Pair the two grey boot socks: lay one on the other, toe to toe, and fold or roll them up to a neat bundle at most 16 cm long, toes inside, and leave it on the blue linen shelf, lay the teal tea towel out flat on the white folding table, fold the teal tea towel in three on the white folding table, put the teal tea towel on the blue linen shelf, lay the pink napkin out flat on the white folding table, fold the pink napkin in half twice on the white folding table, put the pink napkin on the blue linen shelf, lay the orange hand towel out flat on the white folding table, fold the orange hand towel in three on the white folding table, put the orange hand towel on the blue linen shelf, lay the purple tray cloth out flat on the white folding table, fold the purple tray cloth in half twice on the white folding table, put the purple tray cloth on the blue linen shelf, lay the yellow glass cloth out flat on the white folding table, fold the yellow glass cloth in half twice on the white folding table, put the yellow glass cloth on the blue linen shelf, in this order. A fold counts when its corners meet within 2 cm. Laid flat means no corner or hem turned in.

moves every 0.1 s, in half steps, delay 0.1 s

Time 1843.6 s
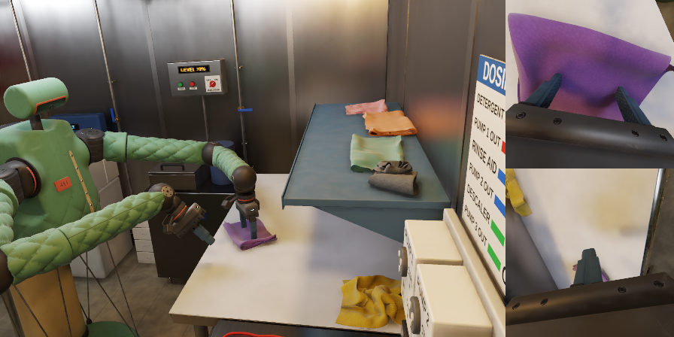C520 R455663541566574492426567509000e337617449 L481681587499600500460500592090e441639706

L500502503500470500500
L500502503500468500500
L502504501500468500500
L502502501500468500500
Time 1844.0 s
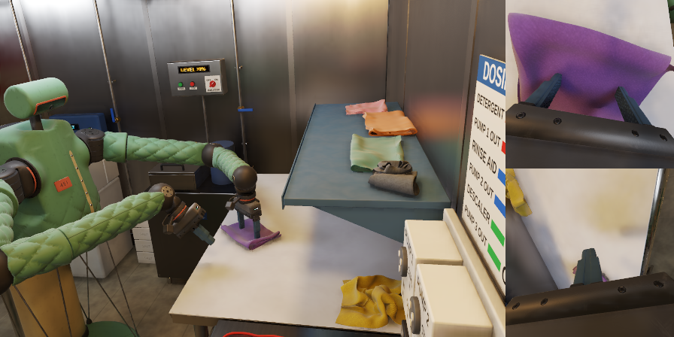C520 R455662541566574492426567509000e337617449 L482681587499600500441500581090e441640706

L500502503500468500500
L500504503500468500500
L500504503500466500500
L500502503500466500500
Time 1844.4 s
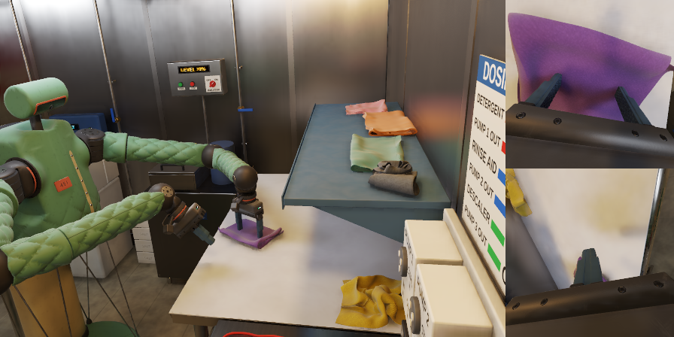C520 R455662541566574492426567509000e337617449 L482681587499600500424500565090e441642705

L502502501500468500500
L502504501500468500500
L500504503500468500500
L500502503500468500500
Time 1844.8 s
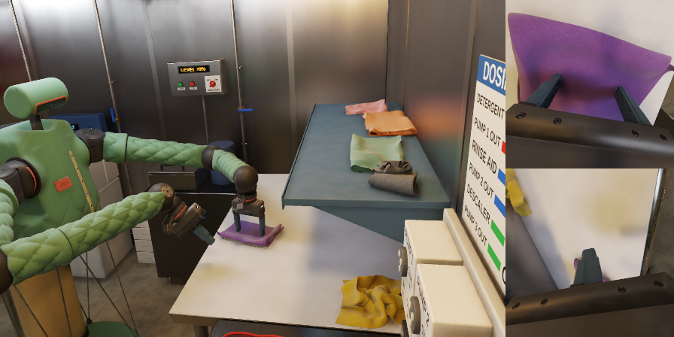C520 R455662541566574492426567509000e337617449 L483681586500600500411500545090e440643705

L500502503500468500500
L500502503500470500500
L500504503500472500500
L500504503500474500500
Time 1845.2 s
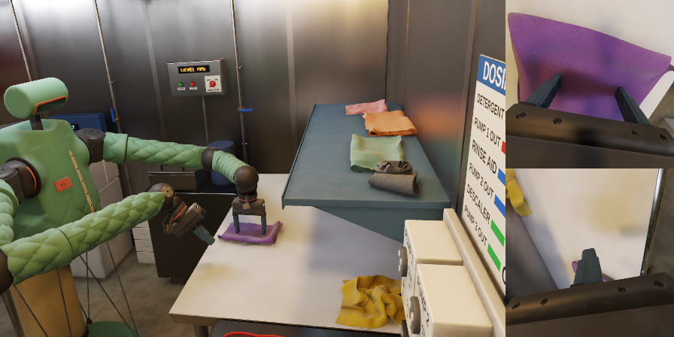C520 R455663541566574492426567509000e337617449 L483681586500600500403500524090e440644704

L497504503500474500500
L497502503500472500500
L497502503500472500500
L497504503500472500500
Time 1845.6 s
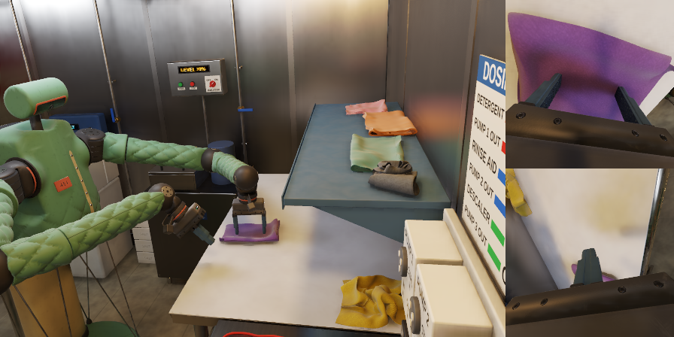C520 R455662541566574492426567509000e337617449 L483681587500600500400500505090e440646704

L496502502500472500500
L496502502500470500500
L495504503500468500500
L495502503500468500500
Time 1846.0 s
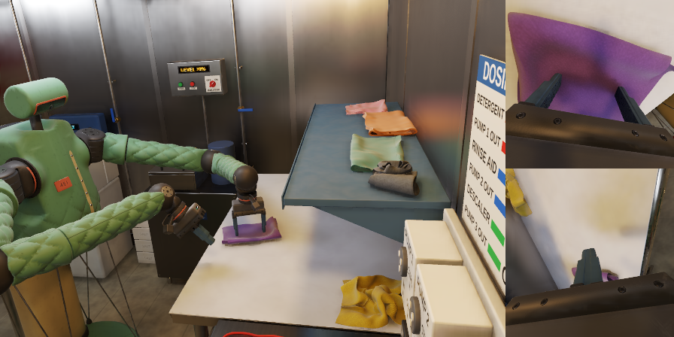C520 R455662541566574492426567509000e337617449 L483681587500600500401500484090e439647704

L495502503500468500500
L495504503500468500500
L493504505500468500500
L493502505500468500500
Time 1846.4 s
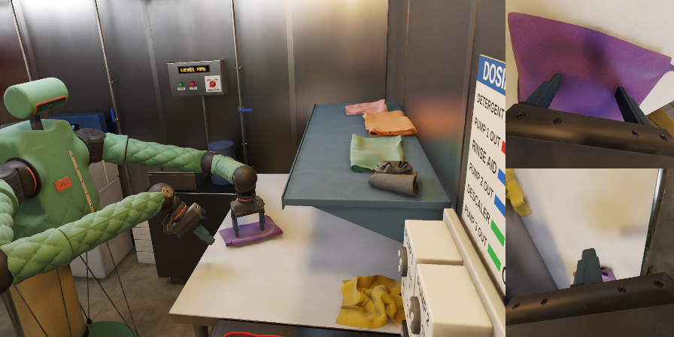C520 R455662541566574492426567509000e337617449 L482681587500600500408500461090e439649704

L495502503500466500500
L493502502500466500500
L492504503500468500500
L492504503500468500500
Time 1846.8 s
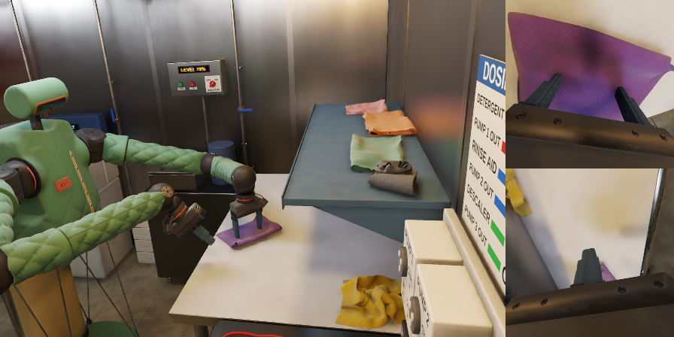C520 R455663541566574492426567509000e337617449 L481681587500600500420500440090e438651704

L493502505500468500500
L493502505500470500500
L493504505500470500500
L493502505500470500500
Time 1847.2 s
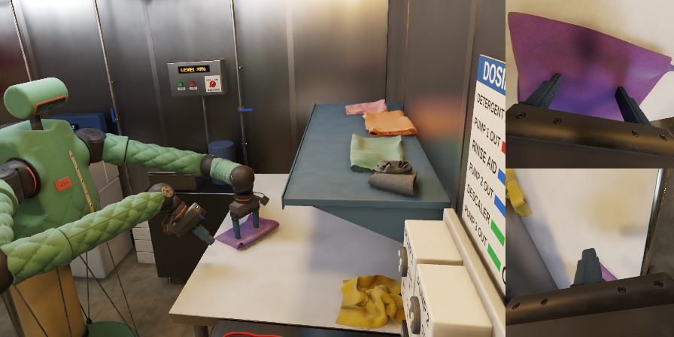C520 R455662541566574492426567509000e337617449 L480681588500600500435500424090e438654704

L492502503500472500500
L492504503500474500500
L493504505500474500500
L495502503500476500500
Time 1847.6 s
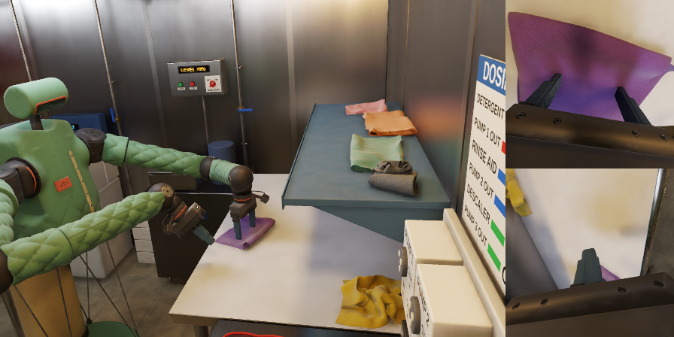C520 R455662541566574492426567509000e337617449 L479681588500600500452500412090e437656704

L495502503500478500500
L495502503500478500500
L495504503500480500500
L496504505500482500500
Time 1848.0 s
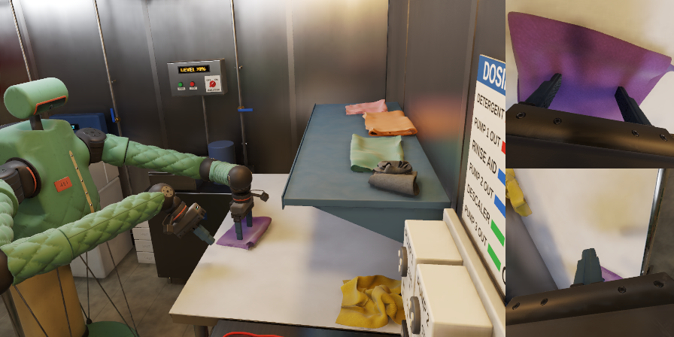C520 R455663541566574492426567509000e337617449 L478681588500600500467500406090e436657704

L496502505500484500500
L496502505500486500500
L496504505500490500500
L496504505500492500500
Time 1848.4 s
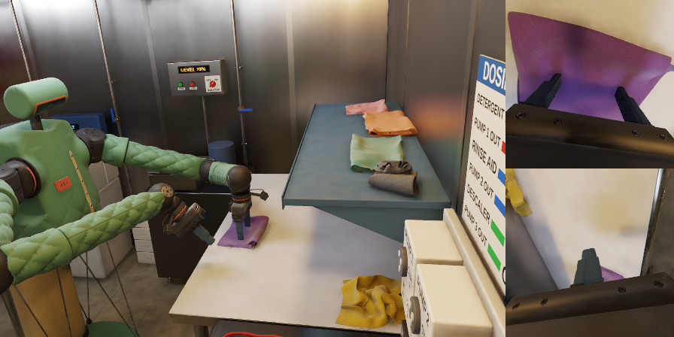C520 R455662541566574492426567509000e337617449 L477681588500600500477500403090e436659703

L497502503500494500500
L497502503
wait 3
L496502505
L493502505
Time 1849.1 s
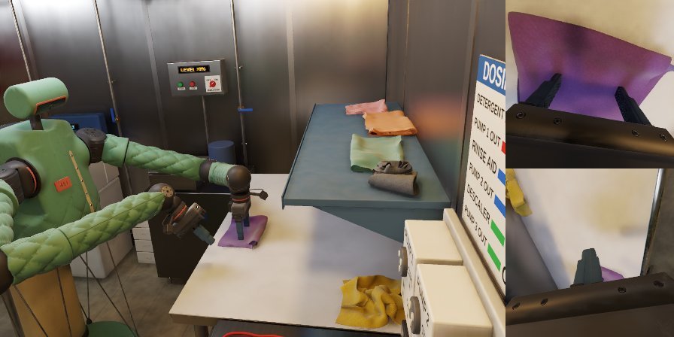C520 R455662541566574492426567509000e337617449 L477681588500600500480500402090e436659704

L488502505
L481502507
L477502509
L477504509
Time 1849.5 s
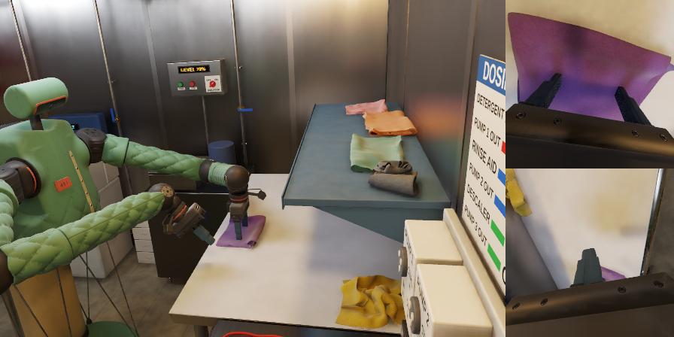C520 R455663541566574492426567509000e337617449 L475681589501600500480500402090e435660705

L474504509
L471502509
L469504508
L469504508
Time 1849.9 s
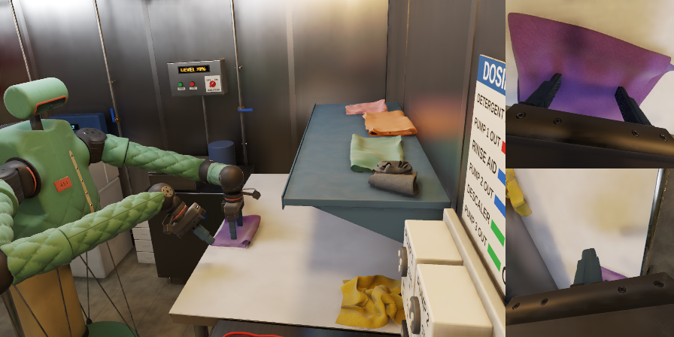C520 R455662541566574492426567509000e337617449 L470681590501600500480500402090e434661707

L471504509
L474504509
L478502507
L481502507
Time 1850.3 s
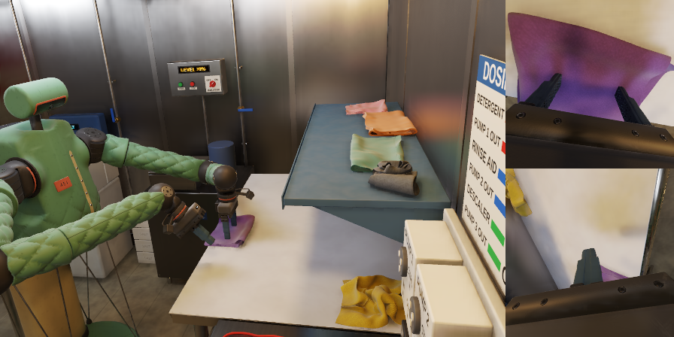C520 R455662541566574492426567509000e337617449 L464681591501600500480500402090e434663709

L486504507
L490504505
L492502503
hold
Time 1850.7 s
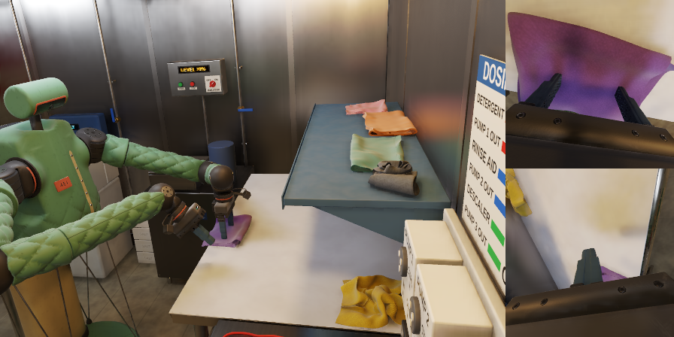C520 R455662541566574492426567509000e337617449 L462681592501600500480500402090e433663710

hold
hold
R496496505498500499514 L497492503e504488498
R495494506500500497510 L497480503e510472501
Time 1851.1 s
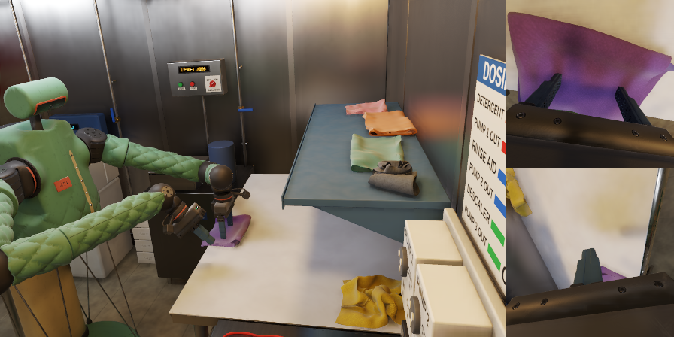C520 R455662541566574492426567509000e337617449 L461681592500600500480500402090e433664710

R492494509500500497500 L499468504e515456505
R491494511498498496500 L497464503e517448504
R490496512500498497503 L497468503e516452503
R491498511498500499507 L497478503500504500500e511464499
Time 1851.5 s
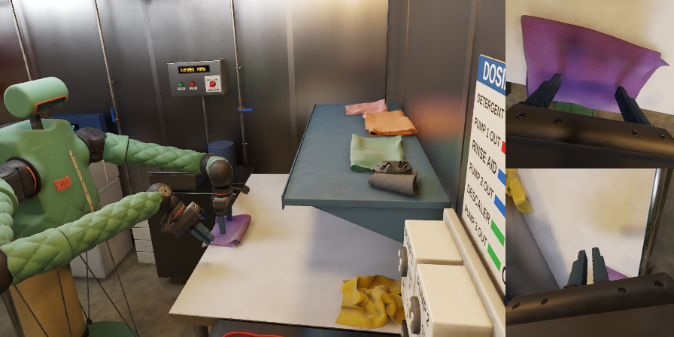C520 R453662542568573492428569508010e336617449 L461675592501600500480500402090e436654712

R494498510498500499500 L499480504501508498500e508468499
R494498510498500499504 L499480510503512500503e510464501
R492498509 L498482512503516500500e512456505
R494498510501498498503 L500480513504518498500e510446506
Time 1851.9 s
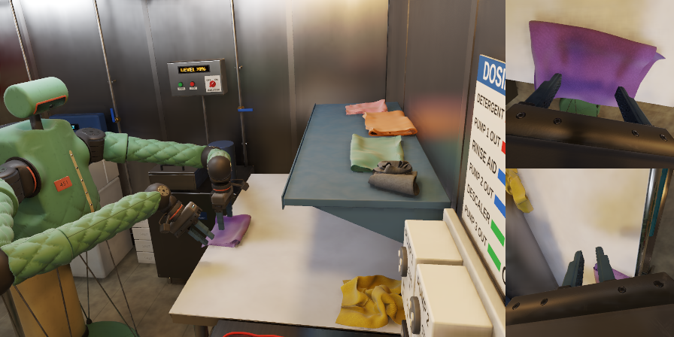C520 R452662544569572492428569507021e337617449 L461672593501600502473502404091e438646713

R494496510 L498480514505522497495e510440506
R491498511498498499503 L498482514507524498494e509440505
R491502511 L497486516507526498500
R495498512500500500503 L499482517505530497494e503472503
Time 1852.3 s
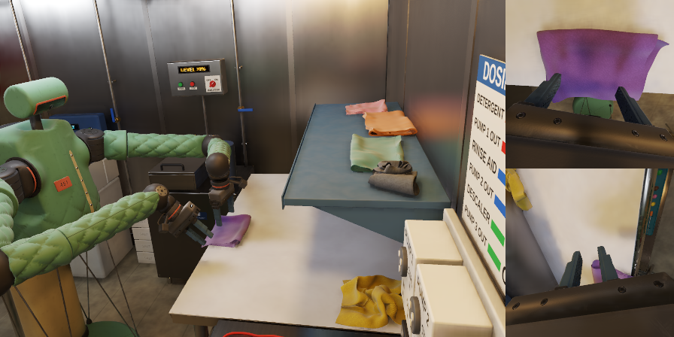C520 R451662545569572493429570506027e337618449 L461669596503600506457507410087e440633716

R494500513501500498500 L497488519507530495500e503466505
R494498513500498497503 L497486519507530495500e505452504
R494498510 L494486519508532494500
R494500510500500500503 L494488519508532494497
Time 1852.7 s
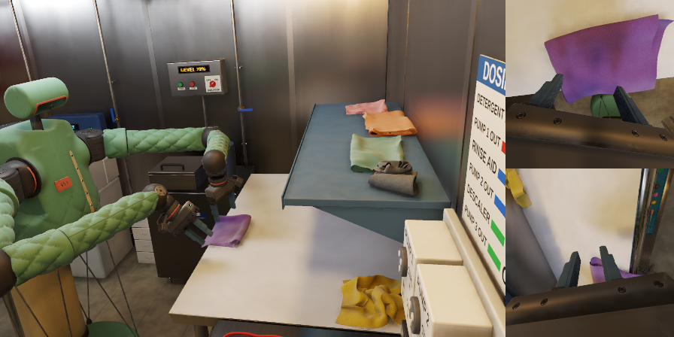C520 R450663548570571493429571506033e337618450 L461666600509599510438513423085e441623719

R494498513500500500500 L497488519508532494507
R494500513 L496492520506530492500e498486509
R494500513500498500500 L496494520506530492500
R493498515498498499505 L496494517506528492497
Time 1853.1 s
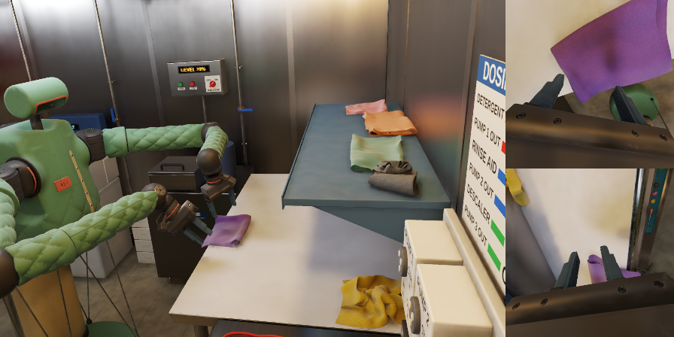C520 R449663550570571494429570506036e338619450 L460665603517598512422521440082e440619722

R494500516 L494496516505528491507
R497498516501500498503 L495494515505526491500
R496498517501498498500 L493496515503526490500
R494498519500498500503 L493496515505528488496
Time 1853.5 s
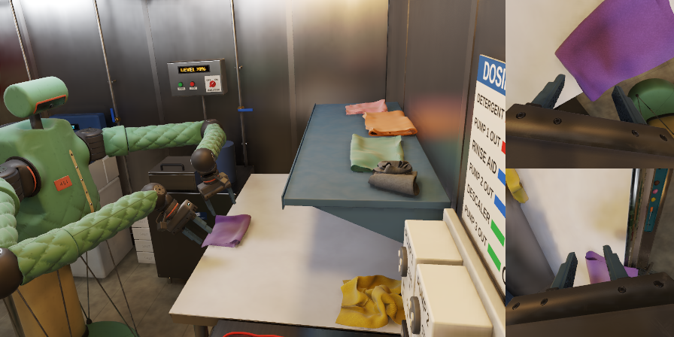C520 R448664553571570494430571506044e340619451 L459664606525596512413528459079e439617725

R495498525 L491496516505530485500
R495498527498498499500 L493496515506530484493
R495498527 L494498516504532483500
R495498527500500500505 L493498515503532481497
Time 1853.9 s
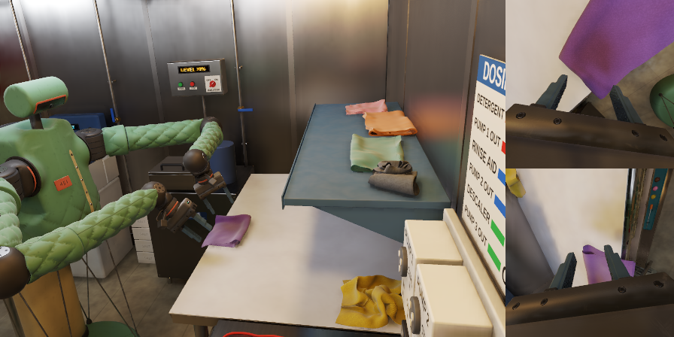C520 R447664558571570495430571504047e343620453 L458664609538592508410539480072e438615730

R494498529 L490500515503532481500e490494531
R494498529500498497503e522504514 L490502515500530482497
R494498529 L490500515500530482500
R495496530 L490498515499530483500
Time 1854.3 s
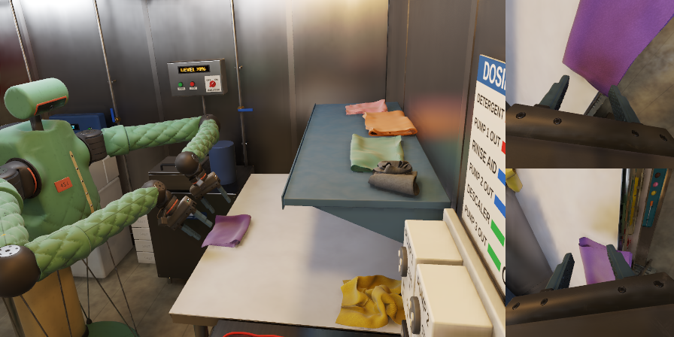C520 R446664563572569496431572504055e347621455 L456665612552585498415552502066e435613738

R497500529 L490502512497528482500
R499498526500498500504 L492502512496526483496
R499500523 L494500510496524486500
R496500520 L492498509496520486500
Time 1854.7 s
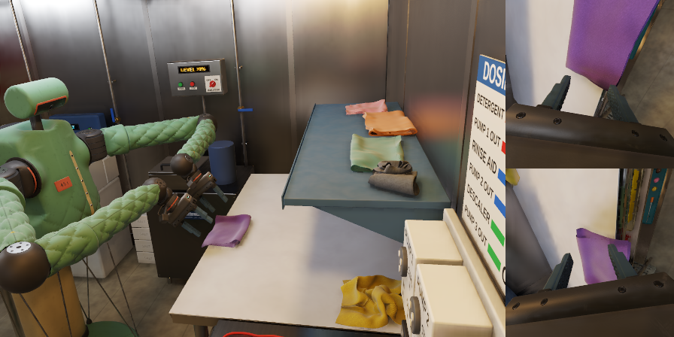C520 R446664569572569496431572503059e351621458 L455665615561578485424562518062e430615747

R496500517 L491498508496516489500
R495498515 L492498506497514492500
R497498510 L496500505498510493500
R498498506 L497498500498506496503
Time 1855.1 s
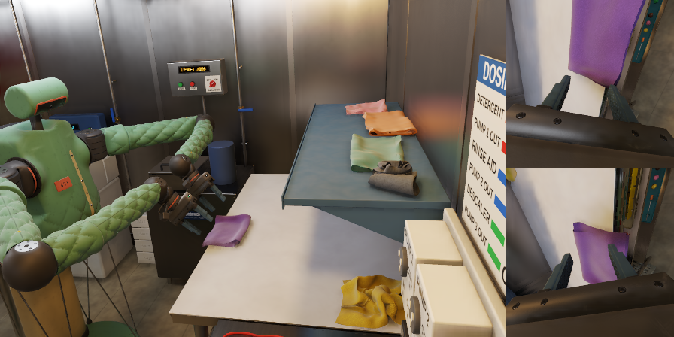C520 R446665573572569496431572503059e355622461 L454666617564573476432569525062e426616755

R499498502 L497498500498504499500
hold
L497496500500500500495
L497496497
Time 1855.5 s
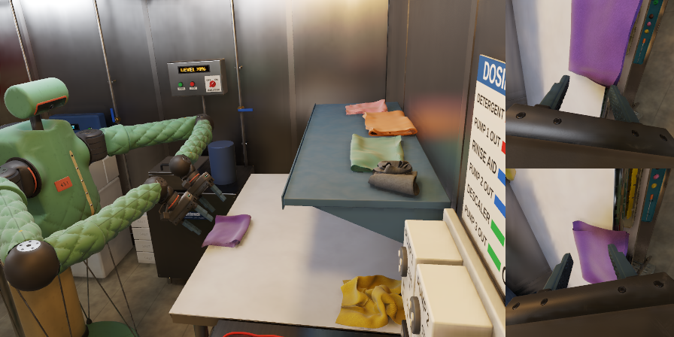C520 R446665574572569496431572503059e355622461 L454666617564572474433570526065e425617757

hold
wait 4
L497496497
hold
L497498497
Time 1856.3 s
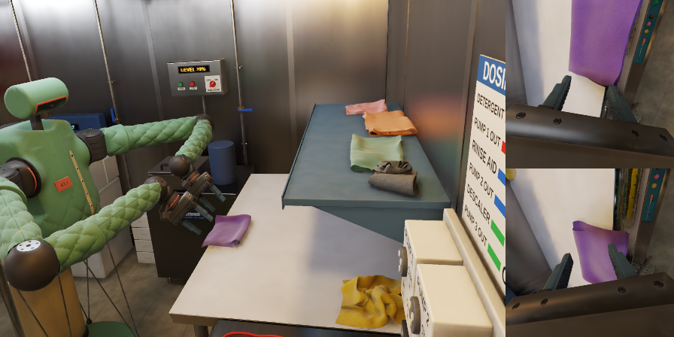C520 R446665574572569496431572503059e355622461 L454666617564572474433569526060e425617756

hold
hold
R495498503 L494498500501500498500
R489502507 L492500501500500497500
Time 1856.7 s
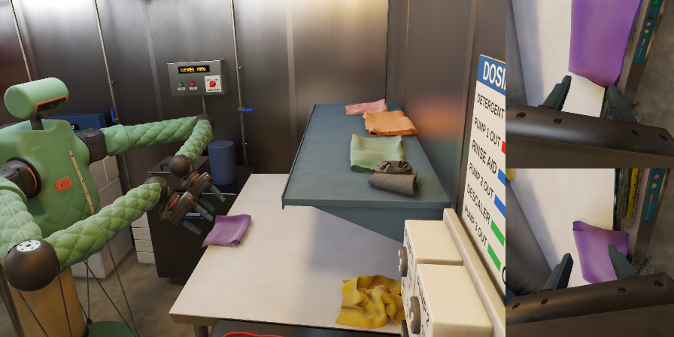C520 R446665574572569496431572503059e355622461 L453666617564572474433569526060e426617756

R485504511 L487504500498500496500
R484506515500498503500 L483506499498500496500
R483510517 L481506497498500496500
R483512517502500501500 L483508499500500494500e504506495
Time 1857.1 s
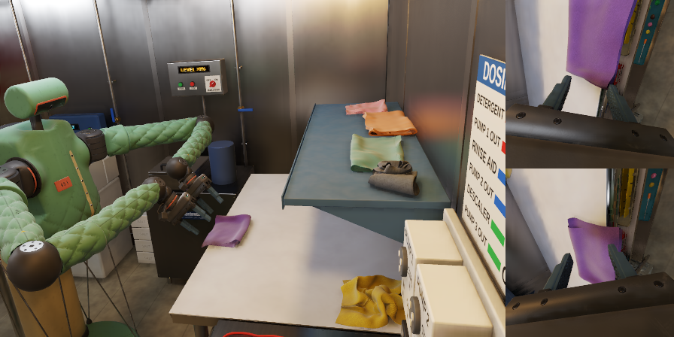C520 R443666576571570497430571502059e356623462 L451667617566570473435571525060e426618756

R486514514 L484512500
R488518511502500501509 L489514501500500497508
R495524503 L496520499
R500528500500500500523 L500526497500502500522
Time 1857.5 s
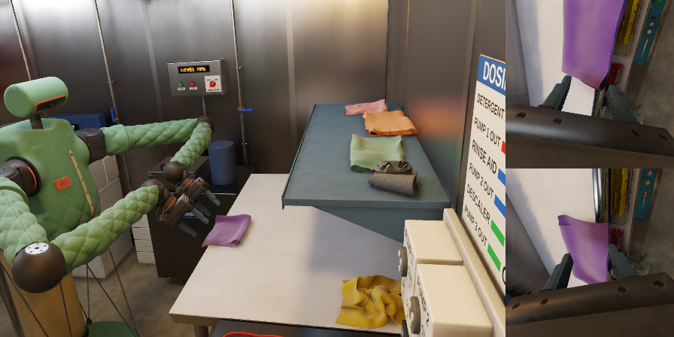C520 R441671579571571497429571503059e358625463 L449671617568568473437573525060e426620755

R503536500 L504532495
R503540500500500500508e503522505 L505538497500500500508
R505534497 L504534498
R505526494 L504524498
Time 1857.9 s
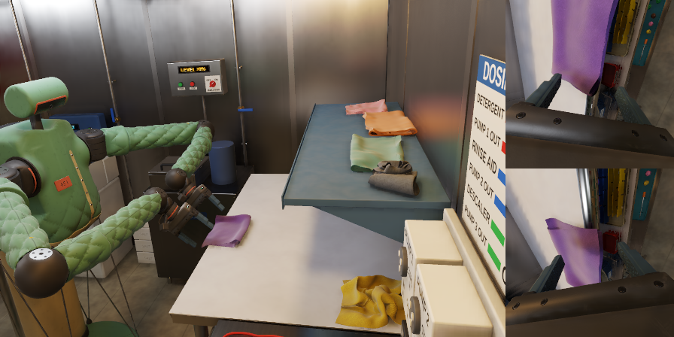C520 R442679579571571497429571503090e358629464 L450679616568568473437573526090e426624755

R511514493498500499500 L512512495500500497500e505504491
R518506491500500497500 L521506491
R528500489501500496500 L528502489498500496500
R530500486500500494500 L529502488498500496500
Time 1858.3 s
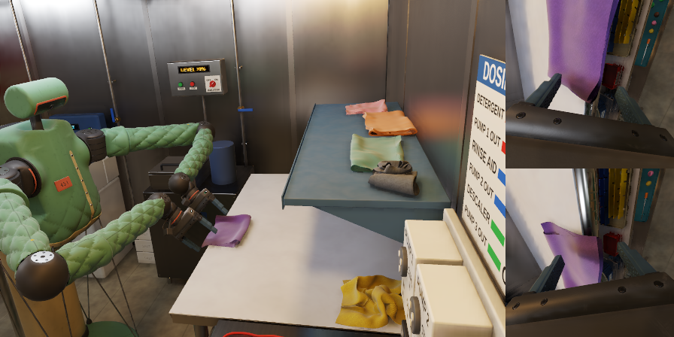C520 R445682578571570497430571503090e358632464 L454682615569567473438574525090e426626754

R528500489500500494500 L525500490497500495500
R518498494500500494494 L516496493497500495494
R508492497500500494500 L507492498498500496500
R500486500500500494482 L497484500500500494482
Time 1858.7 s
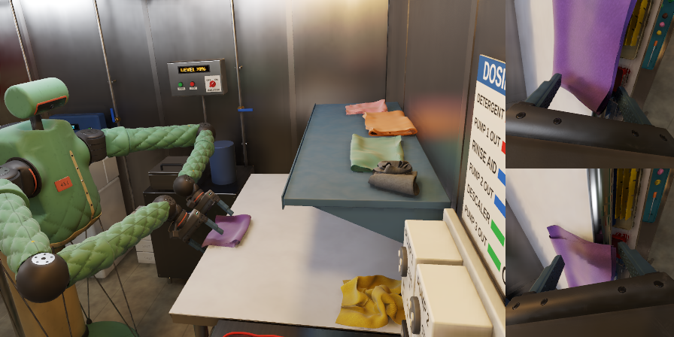C520 R451683576574567497433574503086e358633464 L459682613571564471440577524090e427627753

R493480499501500496500 L493478502
R491470498501500496487 L494470500498500496487
R490472499 L493474502498500496500
R490476499500500497490e500488500 L490480502500500497490
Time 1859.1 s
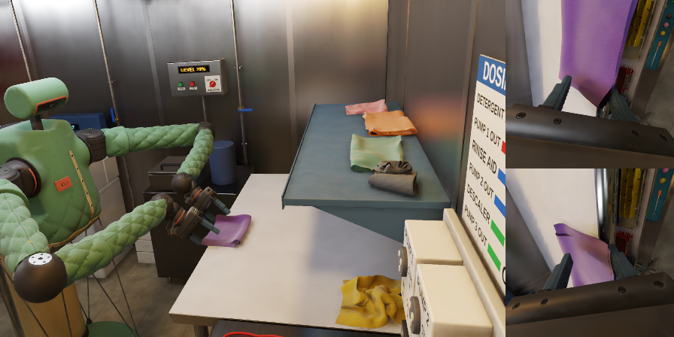C520 R450678576576565497435576503060e357632464 L458678614573562471442578523060e426626754

R492484501 L490486502
R493488499500500500490 L493486502500500500490
R490492499 L495490503
R490492499500500500493 L493492502500500500493
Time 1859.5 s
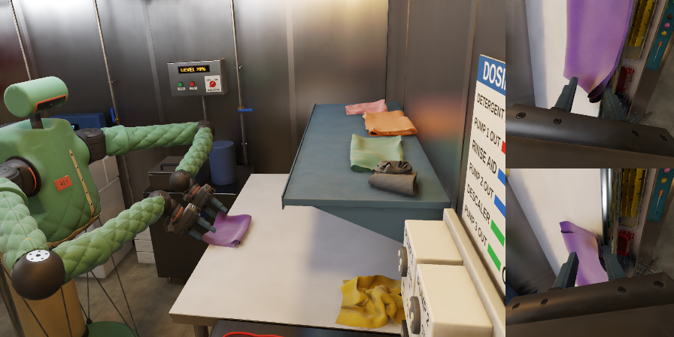C520 R449676576576564497436576503040e357630463 L457675614573562471443579523040e426625754

L493496502
R496500502500500500494 L494498500500500500494
R496504499 L497502500
R496506499500500500493 L496506499500500500493
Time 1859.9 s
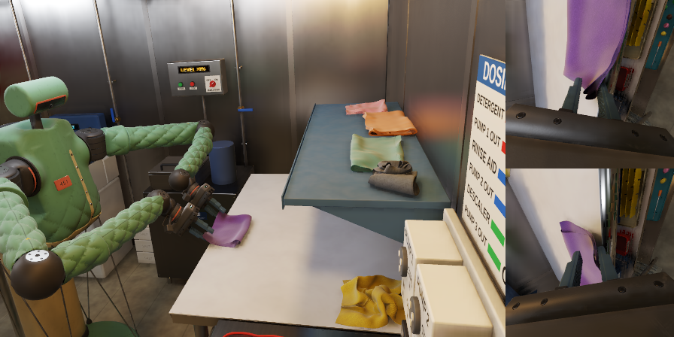C520 R448676576576565497436576503027e356630463 L456675615573562471443579523027e426624755

R494506498 L496506499
R494506498500500500489 L494506500500500500490
R493504499 L493506502
R492504501498500499495 L492508503501500498494
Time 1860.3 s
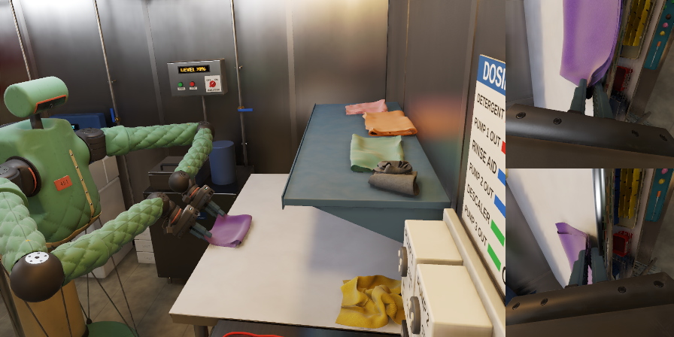C520 R447678575576565497435576503008e356631463 L455677615573562471443579523012e425626755

R490506499 L492506503501500498494
R492506501 L492504501
L493500499
hold
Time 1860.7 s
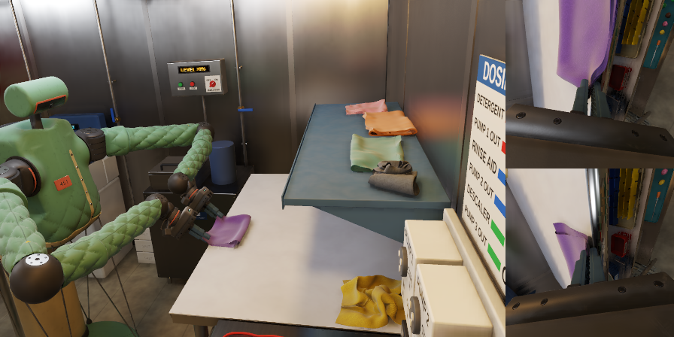C520 R446679576577564496436577502003e355632463 L454679616573562471443579523007e425627755

hold
R497500500502500501500
hold
hold
R496492499 L494490500499500502500
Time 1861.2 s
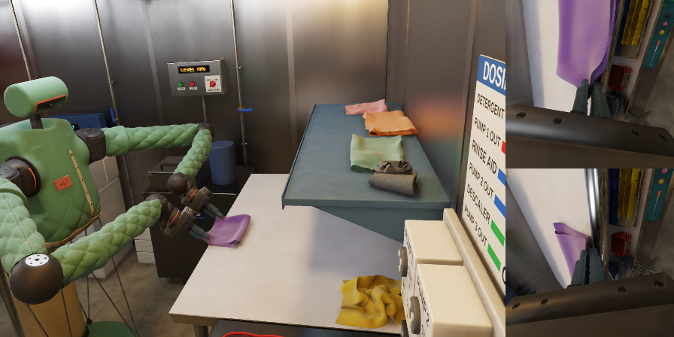C520 R446679576577564497436577503003e355632463 L454679616573562471443579523007e425627755

R493484499 L493482499500500503500e504486498
R493474499 L494472500502500504500
R496466499499500502500 L494464500503500505500
R500456497500500503500e506470500 L500458500
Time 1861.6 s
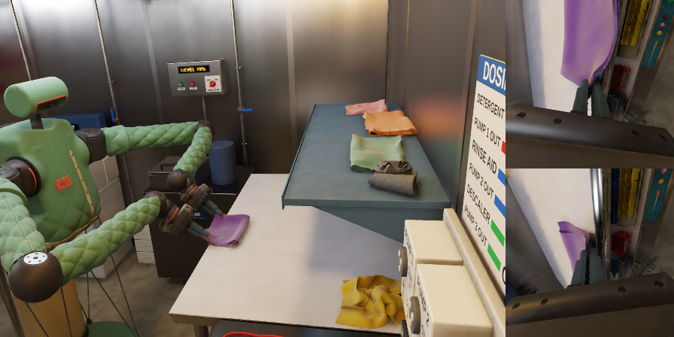C520 R445675576576565497436576503003e355631462 L453675616572564471441577524007e425624755

R505448497500500503500 L507450498502500504500
R510440495500500503500 L511442496
R511440496500500503500 L514436496502500501500
R510440498500500503500e506486502 L512438495502500501500e505464494
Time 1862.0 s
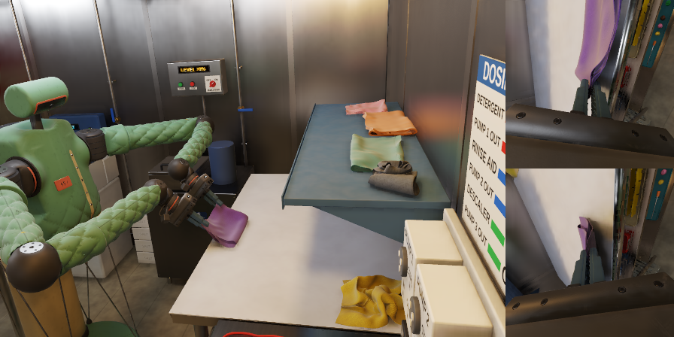C520 R447664575575566497434575503003e356624462 L455664615570566472439575525007e426618756

R510440498500500503500e509466505 L511436493
R510438498 L508438494502500501500
R508436499 L507440495
R506436500 L507434495
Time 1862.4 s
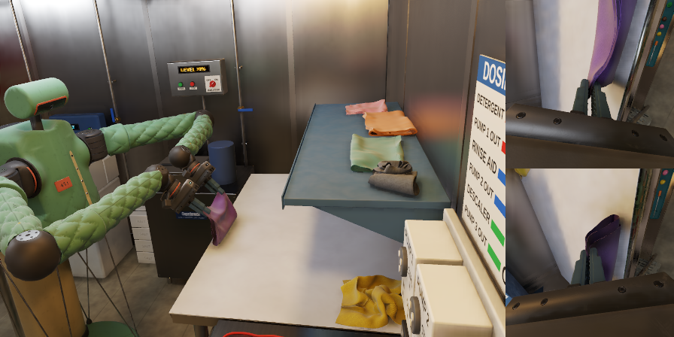C520 R449652575574567497433574503003e357616462 L458651614569567473438574525007e426611755

R505434497500500503500 L503432497502500501500e504466493
R507432495 L503430500
R508432494 L503434500
R505442494 L504440498
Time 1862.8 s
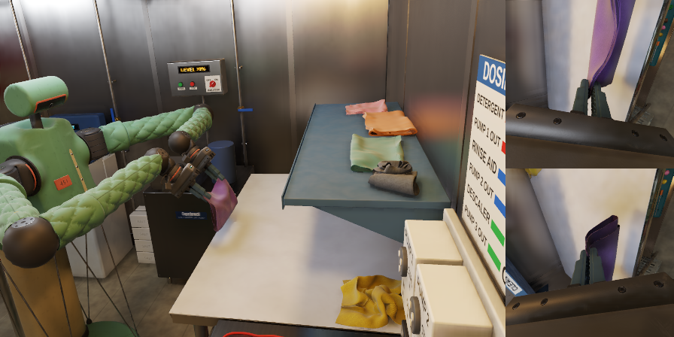C520 R451638574573568497432573503003e358607463 L460637614569567473438574526007e426603755

R505442497 L504440495499500502500
R504450498 L502448494e502476491
R503456500 L501454496
R501466498e503484505 L500464497
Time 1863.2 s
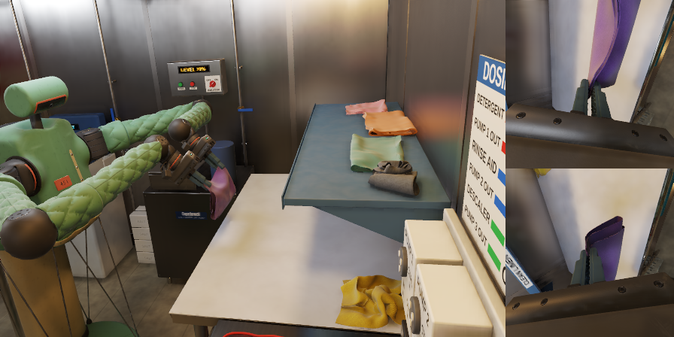C520 R453627574573568497432573503003e358602463 L461626614568568473437573525007e426598754

R498478499 L500478500
hold
L498494499
hold
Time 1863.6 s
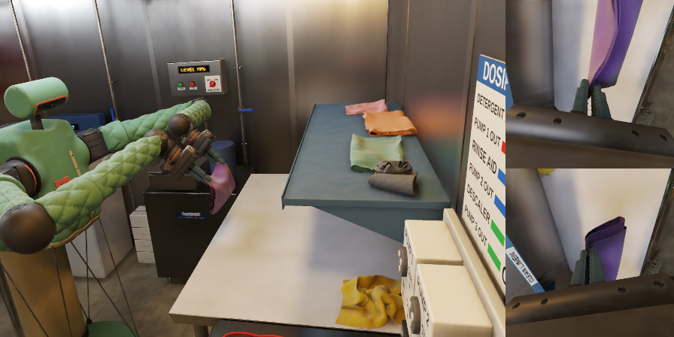C520 R453623574573568497432573503003e358599464 L461622614568568473437573525007e426595754

hold
R496496499
hold
hold
